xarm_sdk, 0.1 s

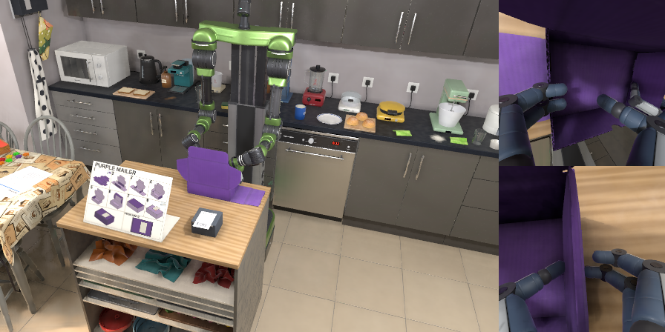R 515 -126 19, 58 -1 -82, -1 -100 0, 27, tips 0 -29 128, 12 22 128, -12 8 130. L 522 75 70, 12 -37 -92, -4 -93 37, 39, tips 0 29 130, 12 -27 131, -12 -28 131. Base. Camera 2192 637 1249, -82 -22 -52, -28 96 4
right.set_servo_cartesian([514.5, -125.9, 18.8, 179.8, -35.1, -0.2])
right.set_gripper_position(183)
right.move_thumb(0.0, -29.1, 128.4)
right.move_index(11.5, 21.8, 128.1)
right.move_middle(-11.5, 8.5, 129.6)
left.set_servo_cartesian([521.5, 74.8, 69.7, 158.0, -7.4, 0.3])
left.set_gripper_position(263)
left.move_thumb(0.0, 28.6, 129.6)
left.move_index(11.5, -27.2, 130.7)
left.move_middle(-11.5, -27.8, 130.7)
base.move(0.0, 0.0, 0.0)

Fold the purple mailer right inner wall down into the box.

right.set_servo_cartesian([515.4, -126.1, 16.2, 180.0, -35.0, -0.4])
right.set_gripper_position(66)
right.move_thumb(0.0, -16.1, 123.4)
right.move_index(11.5, 19.5, 127.2)
right.move_middle(-11.5, -2.5, 124.6)
left.set_servo_cartesian([526.9, 48.1, 96.2, 153.7, -8.8, 3.9])
left.set_gripper_position(201)
left.move_thumb(0.0, 24.0, 129.6)
left.move_index(11.5, -22.2, 130.7)
left.move_middle(-11.5, -23.1, 130.7)
base.move(0.0, -0.1, 0.0)
